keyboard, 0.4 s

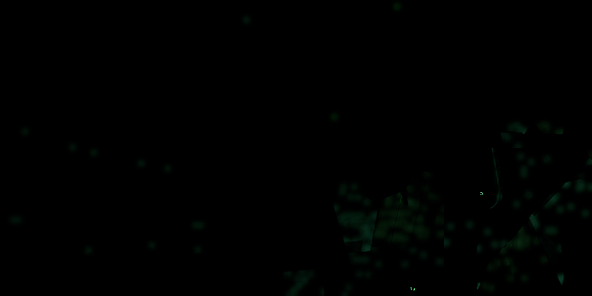R 553 1428 1342, 0 100 0, -73 0 68, 126, tips 0 -75 146, 12 74 147, -12 74 147. L 391 809 1386, -3 38 93, 100 0 3, 100, tips 0 59 146, 12 -58 147, -12 -58 146. Camera 2058, -6 64 76, 100 9 0

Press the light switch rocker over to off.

esc
